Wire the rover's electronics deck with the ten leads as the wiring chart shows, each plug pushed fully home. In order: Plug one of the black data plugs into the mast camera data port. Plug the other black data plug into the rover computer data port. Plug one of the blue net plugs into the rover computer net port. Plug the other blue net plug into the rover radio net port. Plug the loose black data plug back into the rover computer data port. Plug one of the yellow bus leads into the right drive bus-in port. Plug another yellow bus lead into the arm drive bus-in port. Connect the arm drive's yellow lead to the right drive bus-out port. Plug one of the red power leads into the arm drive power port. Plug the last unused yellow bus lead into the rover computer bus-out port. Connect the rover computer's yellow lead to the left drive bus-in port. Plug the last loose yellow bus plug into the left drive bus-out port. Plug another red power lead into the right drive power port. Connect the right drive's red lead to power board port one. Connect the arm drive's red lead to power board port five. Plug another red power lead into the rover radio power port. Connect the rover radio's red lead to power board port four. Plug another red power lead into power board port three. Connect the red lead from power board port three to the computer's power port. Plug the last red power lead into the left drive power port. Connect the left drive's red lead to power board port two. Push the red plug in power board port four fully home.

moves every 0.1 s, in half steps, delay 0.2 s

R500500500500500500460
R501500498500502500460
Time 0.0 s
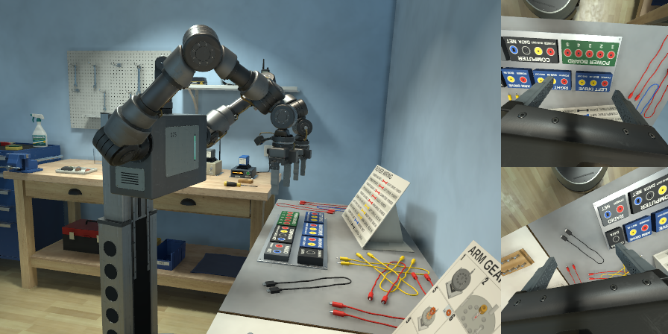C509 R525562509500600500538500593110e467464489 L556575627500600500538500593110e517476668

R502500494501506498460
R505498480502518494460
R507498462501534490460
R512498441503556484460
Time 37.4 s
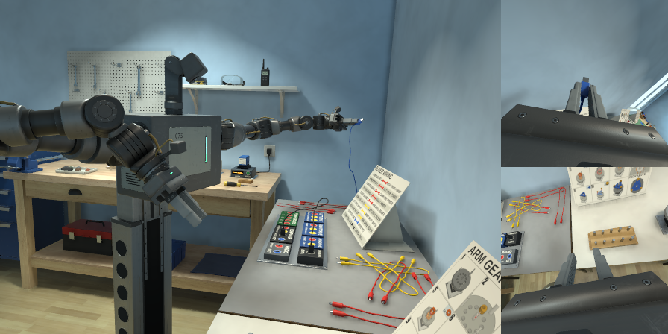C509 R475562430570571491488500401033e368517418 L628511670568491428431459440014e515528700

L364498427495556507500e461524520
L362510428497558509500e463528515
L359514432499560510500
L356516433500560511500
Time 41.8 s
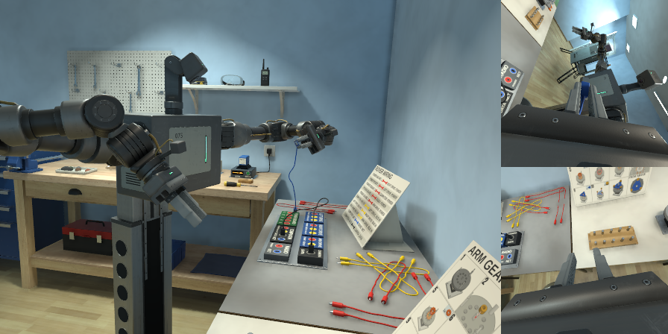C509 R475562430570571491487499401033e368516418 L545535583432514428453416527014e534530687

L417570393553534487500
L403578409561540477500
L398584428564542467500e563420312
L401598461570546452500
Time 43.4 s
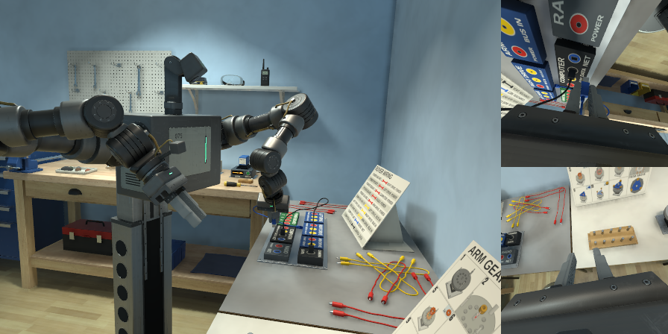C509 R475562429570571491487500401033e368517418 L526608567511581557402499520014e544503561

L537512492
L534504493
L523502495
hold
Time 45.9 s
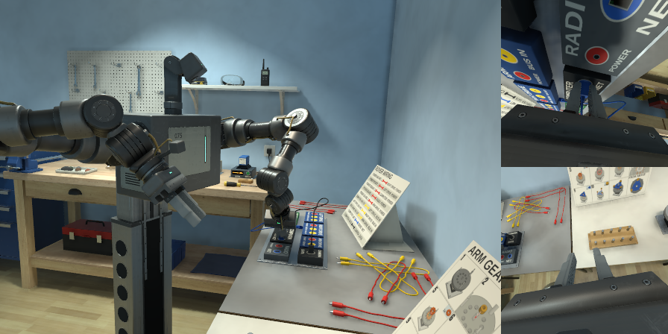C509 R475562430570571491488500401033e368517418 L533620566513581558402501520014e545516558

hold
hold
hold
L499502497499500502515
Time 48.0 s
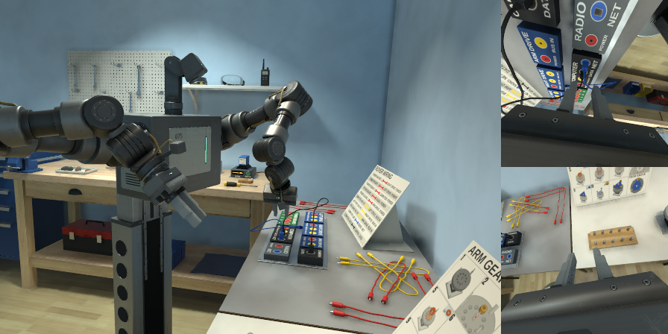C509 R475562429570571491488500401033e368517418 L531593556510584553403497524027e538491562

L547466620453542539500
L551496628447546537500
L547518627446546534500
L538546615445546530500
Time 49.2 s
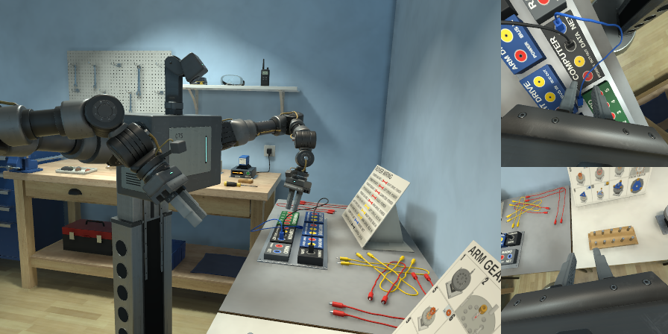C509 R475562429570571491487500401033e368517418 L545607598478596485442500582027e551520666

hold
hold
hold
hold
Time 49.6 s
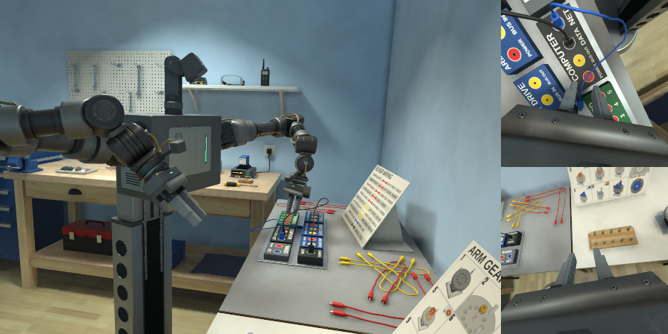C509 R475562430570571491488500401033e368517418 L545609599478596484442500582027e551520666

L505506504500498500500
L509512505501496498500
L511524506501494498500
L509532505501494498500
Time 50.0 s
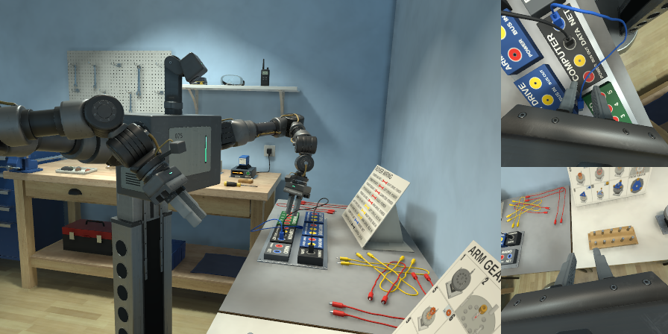C509 R475562430570571491488500401033e368517418 L546609599478596484442500582027e551520666

L507538505e503528499
L505538504e503530499
L502534501
L500530500
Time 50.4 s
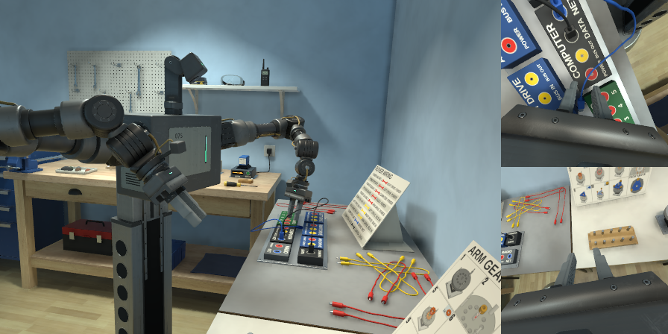C509 R475562430570571491488500401033e368517418 L547615600480597484439500580027e551523666

L498522499
L499514502
L500508500
hold
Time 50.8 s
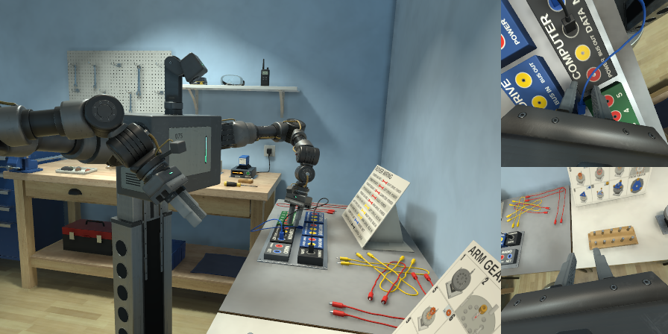C509 R475562430570571491487500401033e368517418 L548621600479597484439500580027e552527665

L500500500
hold
hold
hold
L500500500500498500472
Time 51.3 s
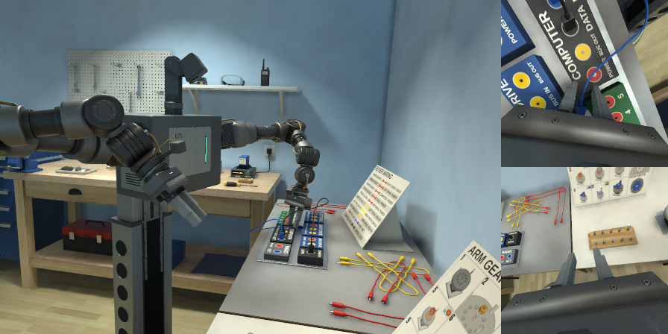C509 R475562430570571491488500401033e368517418 L548622600480597484439500580027e552528665

hold
hold
hold
hold
hold
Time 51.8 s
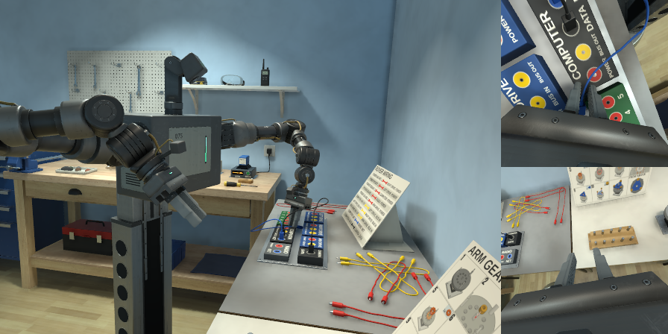C509 R475562430570571491488500401033e368517418 L548622600480597484439500579008e552528666

L499498502
L499482502
L499462502
L500444506500498500500
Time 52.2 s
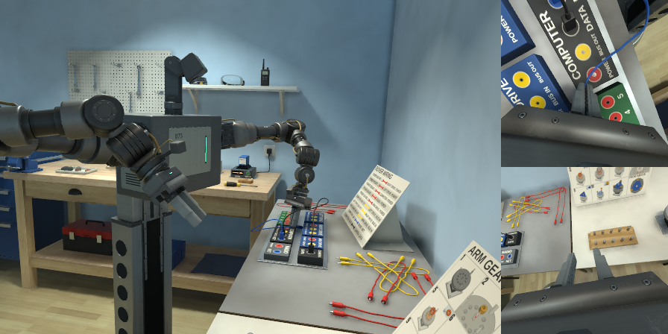C509 R475562430570571491488500401033e368517418 L548621600480597484439500579002e552528666

L498436516500496500500
L496444537502494501500
L491460556502492501500
L488482570502490501500
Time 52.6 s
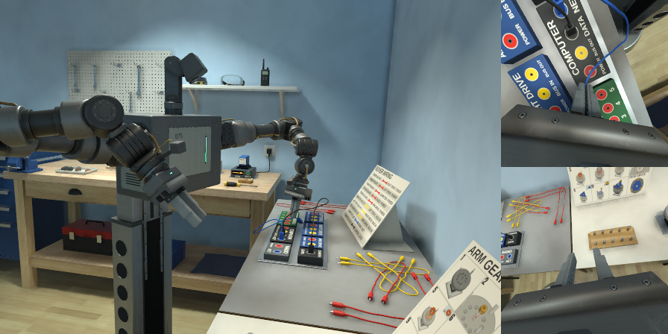C509 R475562429570571491488500401033e368517418 L547611602480597483437501578002e549525669

L486498576500490500500
L483512572500490500500
L482524564500490500500
L477544541502492501500
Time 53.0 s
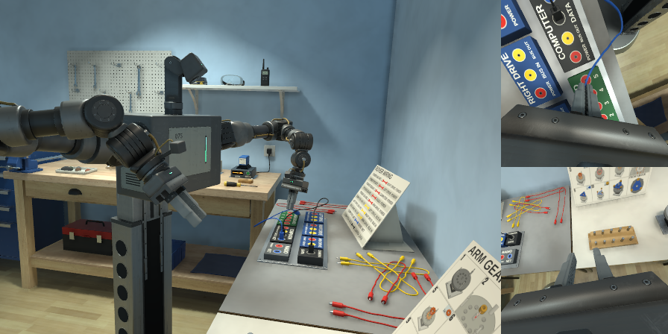C509 R475562430570571491488500401033e368517418 L545608615481597482432501574002e540527681

L474558519500494500500
L478556501
L486542493
L492522493500500500500
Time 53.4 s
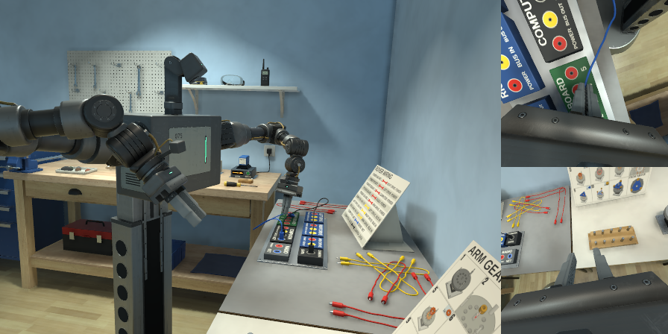C509 R475562430570571491487500401033e368517418 L541616622482597482429500570002e532531689

hold
hold
L500500500
hold
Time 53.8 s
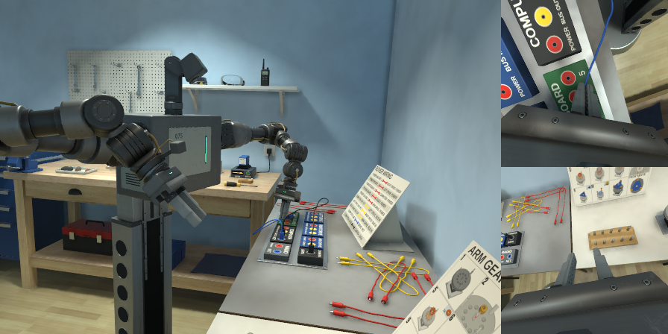C509 R475562430570571491487500401033e368517418 L539620621482597481429500570002e533532688

hold
hold
L500500500500500500526
hold
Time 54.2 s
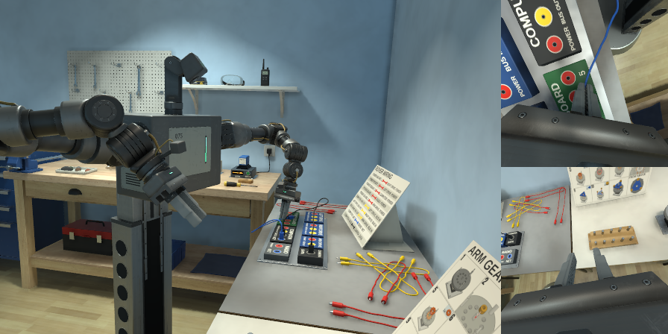C509 R475562430570571491488500401033e368517418 L539620621482597481429500570002e533532688

hold
hold
hold
L501484498
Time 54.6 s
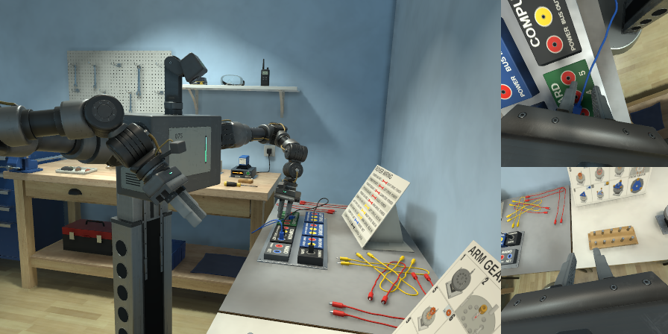C509 R475562430570571491488500401033e368517418 L539620621482597481429500570028e533532688

L499460496
L501444492
L503444492
L504460495
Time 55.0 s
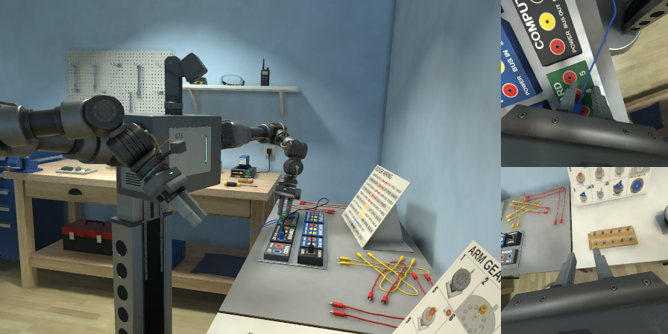C509 R475562430570571491488500401033e368517418 L540616621482597481429500570028e532532688

L503480497
hold
hold
hold
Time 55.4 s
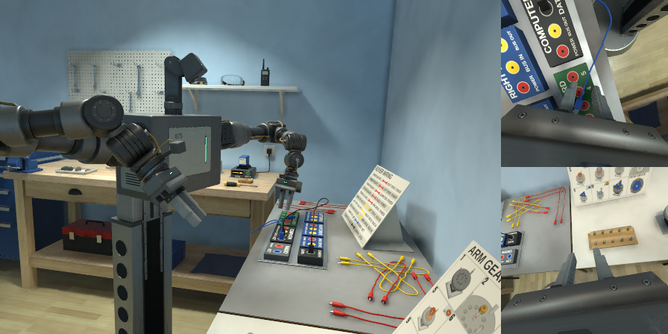C509 R475562429570571491488500401033e368517418 L540609620482597481429500570028e532531688

L501496496500496500504
L506488489499490497500
L520468473494474494500
L537446456489454490500
L553420434482432490500
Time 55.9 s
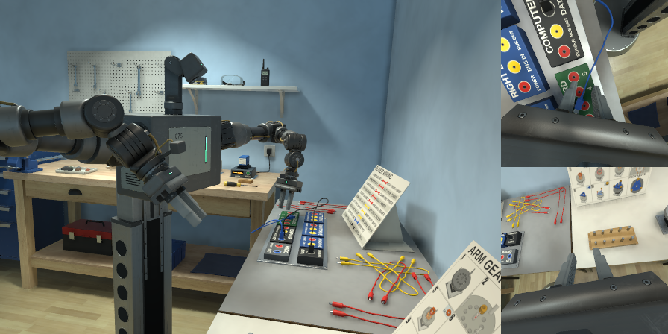C509 R475562430570571491488500401033e368517418 L540608619483597481427501568032e532530688

L564402419474416489500
L573390411467410493500
L578386409457408496500
L580386411451410502500e508474488
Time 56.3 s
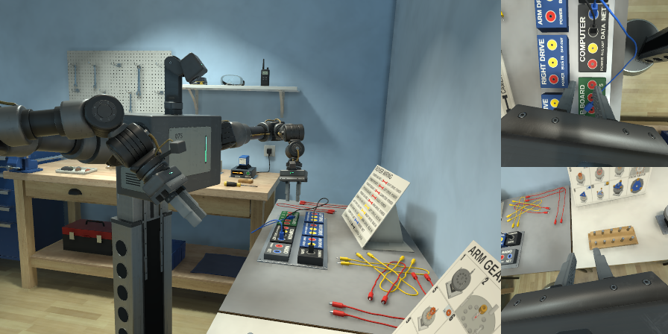C509 R475562430570571491487500401033e368517418 L550595608500595467407512534032e532528688

L573392418447416505500
L566402428451430508500
L553420440457446508500
L535450461471466505500
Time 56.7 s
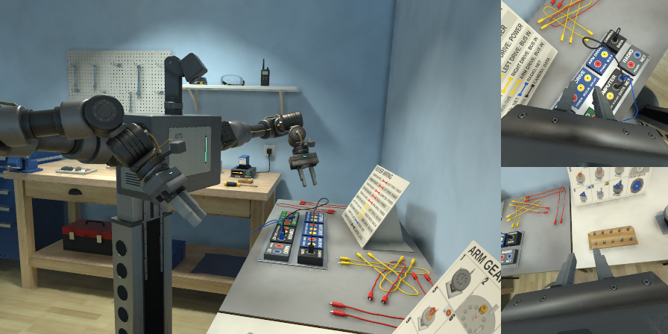C509 R475562430570571491487500401033e368517418 L564573591526582448405513472032e534523686

L518476479484482503500
L507492492494494500500
hold
hold
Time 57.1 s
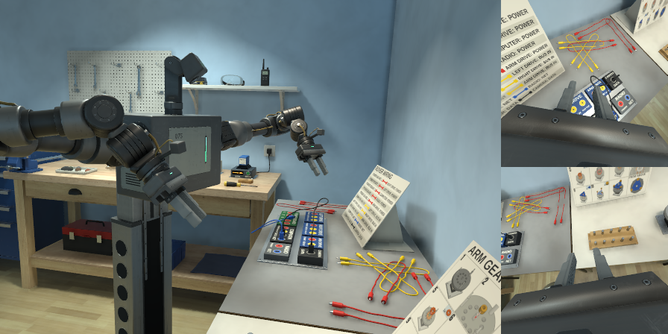C509 R475562429570571491488500401033e368517418 L572562583538571441415500447032e537521683

hold
R500498500 L498498499
R500488500e500488500 L498488499e500486500
R500474500e500472500 L500474500e500470500
R500458500e500456500 L500458500e500454500
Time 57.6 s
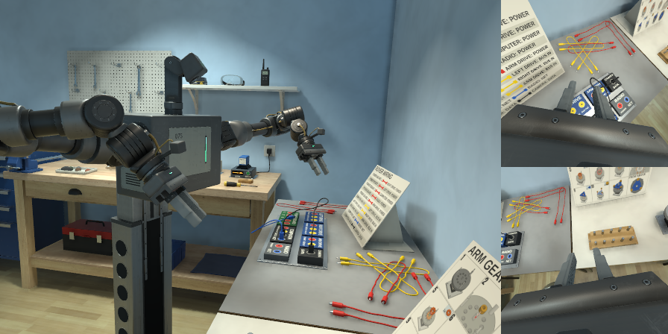C509 R475562430570571491487500401033e368517418 L572562582538571440416500446032e537521683

R500448500e500450500 L499448502e500448500
R500438500e500446500 L499438502e501446498
R500438500e500446500 L500440500e501446498
R499446502e500448500 L500446500e501450498
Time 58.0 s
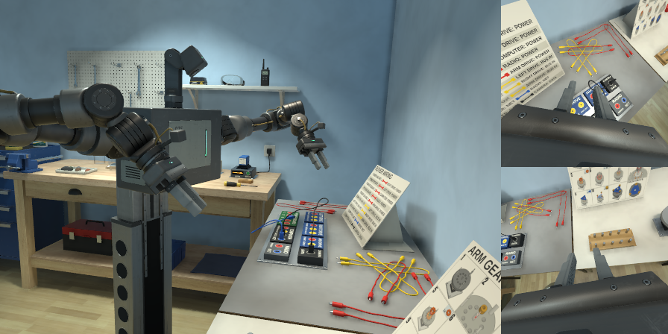C509 R475555429570571491488500401033e368510418 L572555582538571440416500446032e537513683

R499452502e500450500 L500452500e500450500
R500454500e500452500 L500454500e500452500
R500454500e500454500 L500454500e500454500
R500454500e500454500 L500454500e500454500
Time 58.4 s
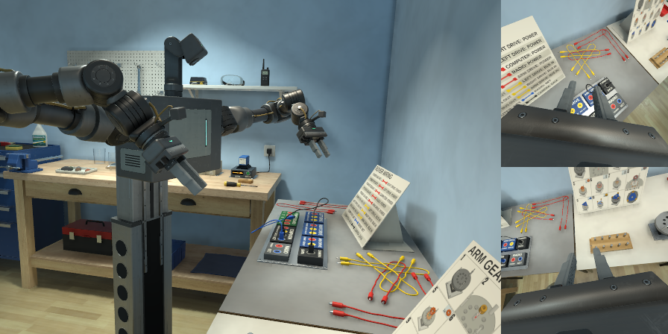C509 R475544430570571491488500401033e368500418 L572544582538571440416500446032e537503683

R498454499e500454500 L500454500e500454500
R500452500e500452500 L500452500e500452500
R500454500e500454500 L500454500e500454500
R500456500e500456500 L500456500e500454500
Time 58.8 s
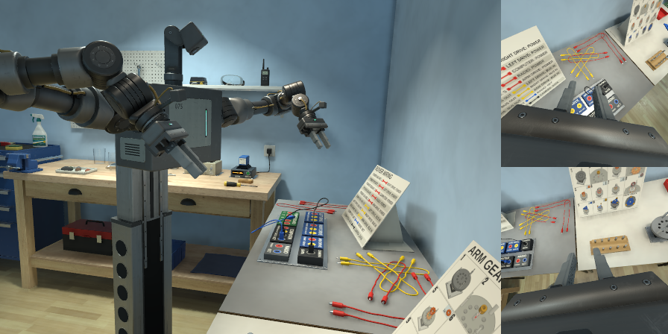C509 R475535430570571491488500401033e368491418 L572535582538571440416500446032e537495683

R500462500e498458499 L500462500e500458500
R500474500e498466499 L500474500e499466502
hold
hold
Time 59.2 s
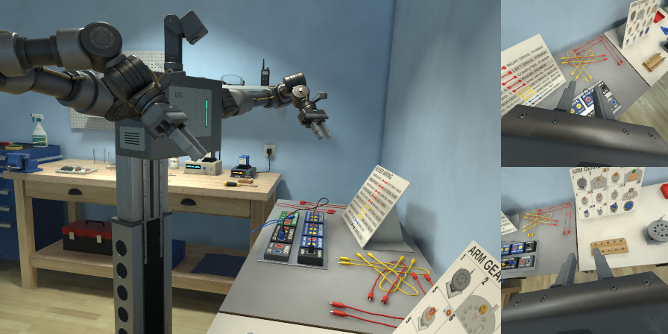C509 R475527430570571491488500401033e368482418 L572527582538571440416500446032e537486683

hold
hold
hold
hold
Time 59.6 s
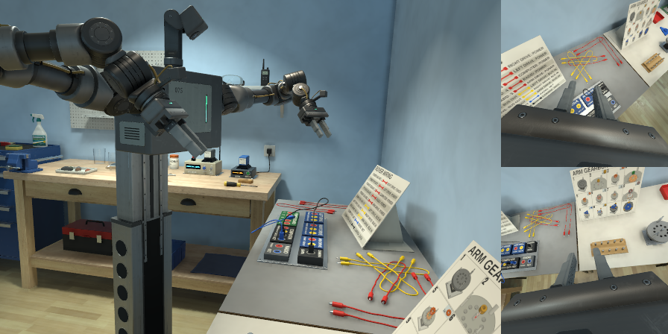C509 R475526430570571491488500401033e368480418 L572526582538571440416500446032e537484683

B500500502
B502500508
L500498500 B503500516
B505500525
L501500503 B506500532
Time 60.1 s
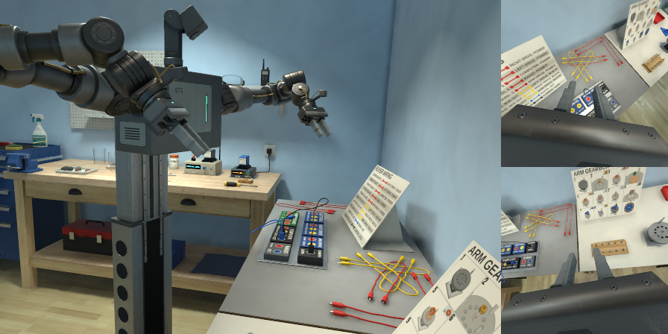C509 R477526430570571492489500401033e369480418 L572525584539571441416500445032e536484684

B507500539
B508500546
R501498503 L499500502500498500500 B510501553
B511501559
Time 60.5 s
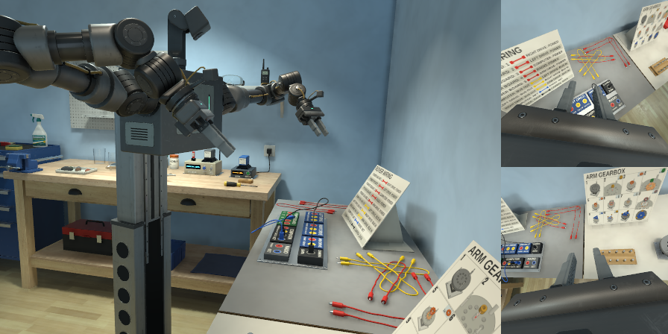C509 R493526435571571499499500400033e385480412 L572525597545571445422500437032e528484693

R504500501 B512501564
L501500503 B513501569
B514501573
B515501577
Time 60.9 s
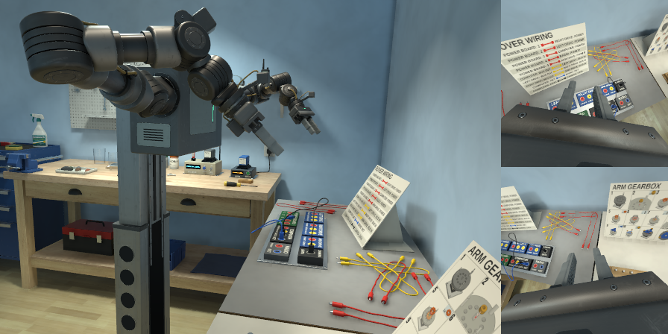C509 R520526447570571511516500401033e416480406 L569525621554571454435500424032e510484706

R499498502 B516501582
B516501584
B516501584
R499500502 B516501586
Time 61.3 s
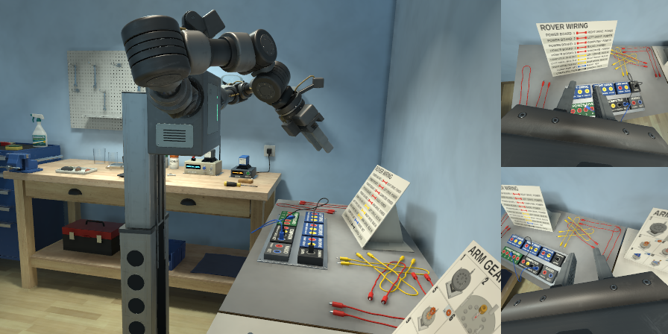C509 R551526470565571527538500408033e459480407 L559525651563571468454500411032e482484720

L497500501 B516501586
B516501586
B517501587
B516501585
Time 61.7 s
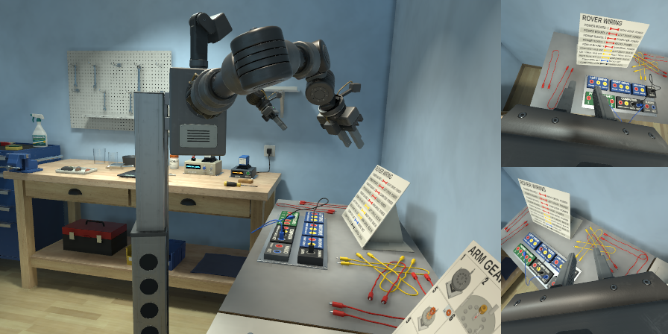C509 R578526503557571542560500420033e504479418 L541525680569571484478500403032e450484727

B515501582
B515501579
B515501575
B514501571
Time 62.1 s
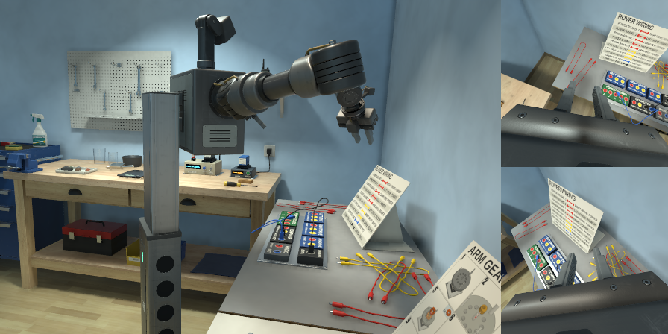C509 R597526545543571556579500439033e553479446 L514526705571571503505500400032e408484725

B512501566
B511501561
R499498497 L501498498 B510501554
B509501547
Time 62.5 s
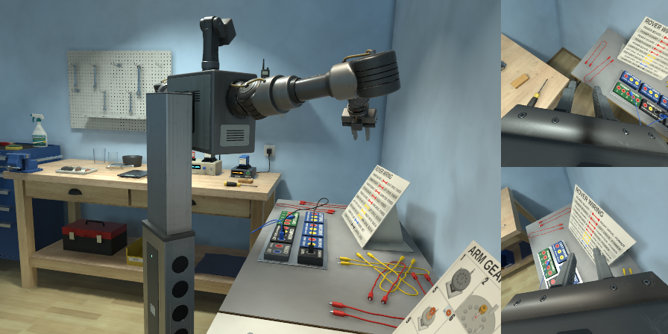C509 R604526577531571563590500456033e580479472 L490526718569571517524500403032e383484717

B508501541
R501500498 B507501533
R501500498 L503500499 B505501525
B503501518
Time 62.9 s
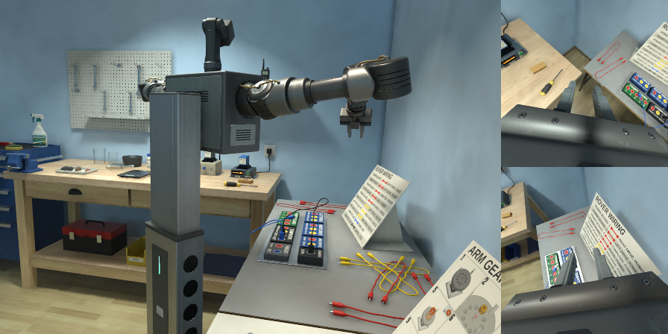C509 R604525596524571566594500466033e591479487 L476525723566571525535500406032e371484711

R499500496 B502500511
hold
L501500498
hold
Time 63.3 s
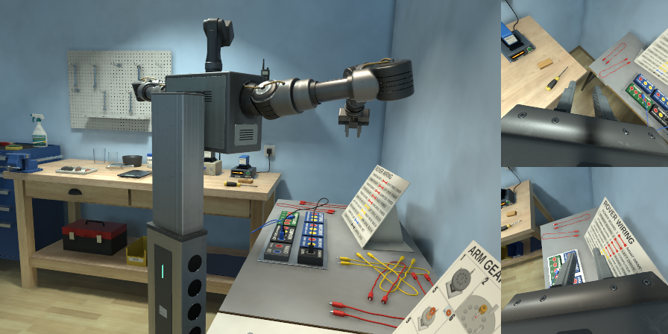C509 R604526603521571567596500471033e597480496 L470525725565571528539500408032e365484707

hold
hold
R500500506501500498500
R498502516503498497500
R498504542507494492500
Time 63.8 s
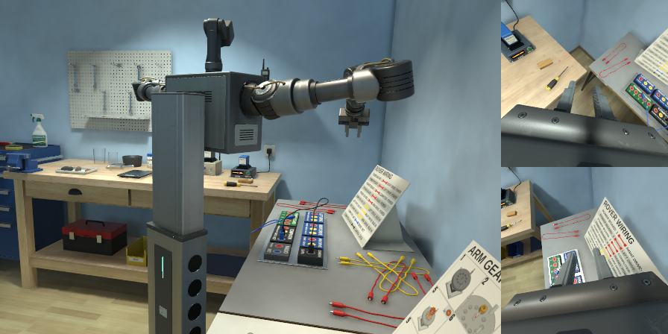C509 R604526603521571567596500471033e597480496 L470525725565571528539500408032e365484707

R495508570512488485500
R486514605518486479500
R474522629523486476500
R459534640528490480500e546498628
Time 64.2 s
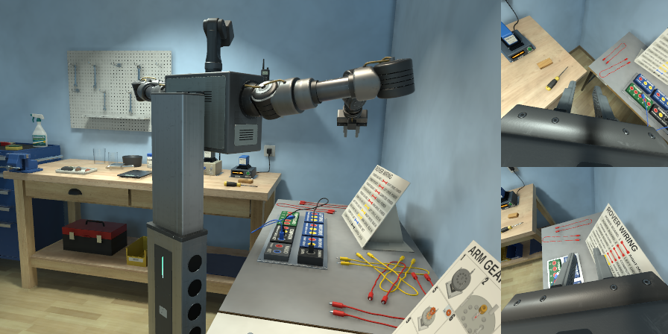C509 R604526610522567571597496474033e599478500 L470525724565571528539500408032e365484707

R446548636529496485500
R434570617528506493500
R426592597523516500500
R428608562516526510500e516628631
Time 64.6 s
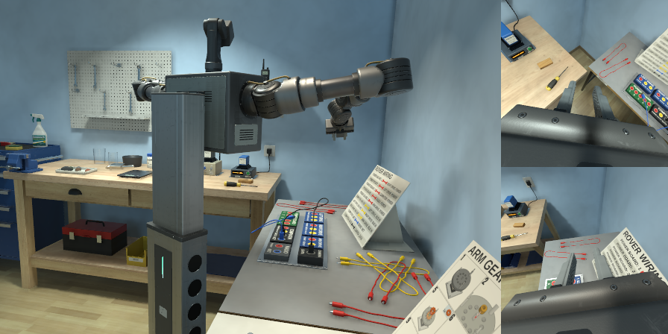C509 R597532635525552582597486479033e607476523 L470526725565571528539500408032e365483707

R431616535507530515500
R430622507497534520500
R424630486486538523500e472650588
R419626465479538524500e457648570
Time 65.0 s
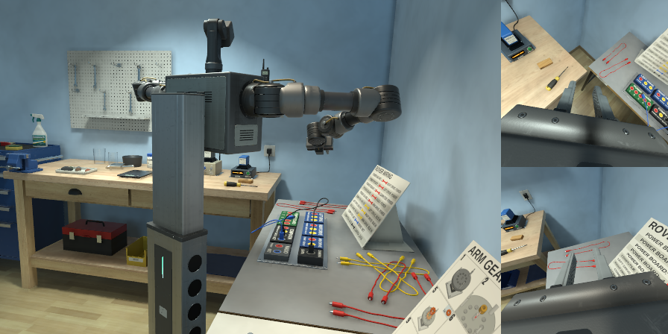C509 R584551649535544583593493465033e611498549 L470526725565571528539500408032e365484707

R412622448474536527500e446644551
R405608433466532531500e439634540
R395590423461530533500
R400588427462524529500
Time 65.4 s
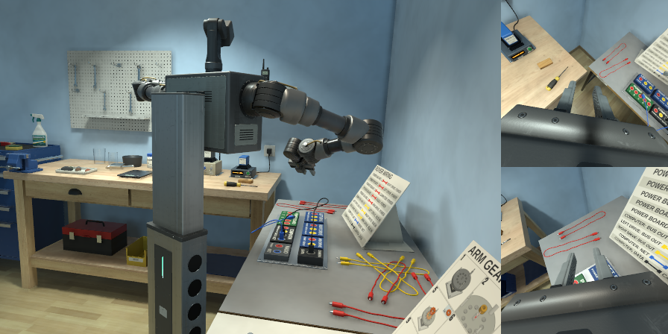C509 R568576644545560566582501443033e604527562 L470526725565571528539500408032e365484707

R419592442471518522500
R447592463481510512500
R470588477488506509500e465550490
R489566490
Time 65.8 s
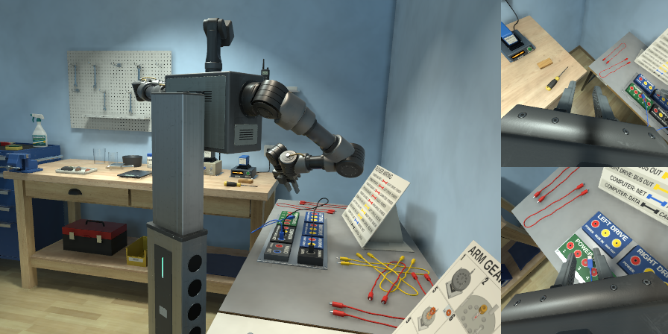C509 R550594630540581542572501430033e592548567 L470525725565571528539500408032e365483707

R499540496
R503516499
hold
hold
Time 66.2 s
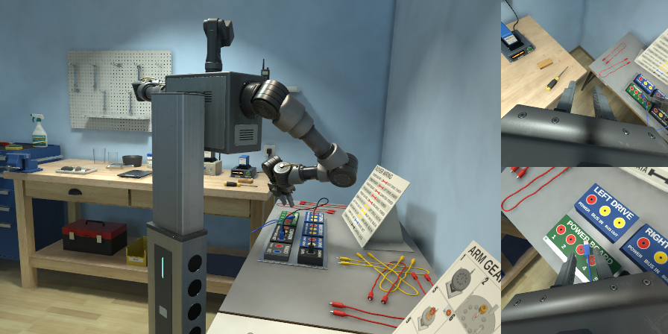C509 R546608627538585537570500428033e587555565 L470525725565571528539500408032e365484707

R500500500
hold
R502502501501502498500
R506510506507510492500
R512522513511514487500
